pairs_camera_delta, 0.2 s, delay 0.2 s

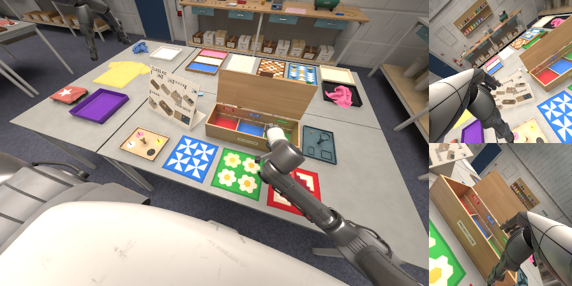R 253 -2 664, 23 27 93, -2 -96 28, 104, tips 9 -10 133, 25 112 135, 6 113 135, -11 113 131. L -309 -288 431, 0 58 81, -34 76 -55, 104, tips 9 10 133, 25 -112 135, 7 -113 135, -11 -113 131. Base. Head 20 54. Camera 743, 0 -58 -82

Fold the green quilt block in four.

R: position x=-4 y=+89 z=+3 rotation rx=-14.4 ry=-2.8 rz=+22.1 thumb thumb_x=+0 thumb_y=+0 thumb_z=+0 index index_x=+0 index_y=+0 index_z=+0 middle middle_x=+0 middle_y=+0 middle_z=+0 ring ring_x=+0 ring_y=+0 ring_z=+0 | L: position x=+0 y=+0 z=+0 | base forward=+0 left=+0 turn_left=+0.0
